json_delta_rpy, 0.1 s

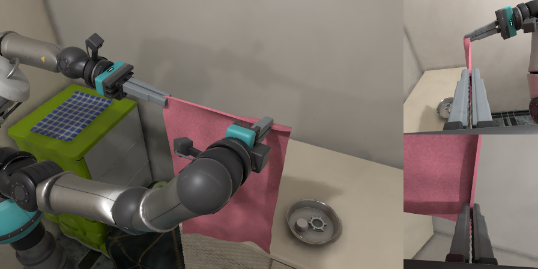R 202 -650 497, 96 -6 -28, 28 -3 96, 3. L 200 -436 497, 0 -99 -15, -100 0 -2, 2. Camera -253 -767 878, 66 36 -65, 45 -89 -4

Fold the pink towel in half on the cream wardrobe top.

{"right": {"grip": 0.00}, "left": {"grip": 0.00}}
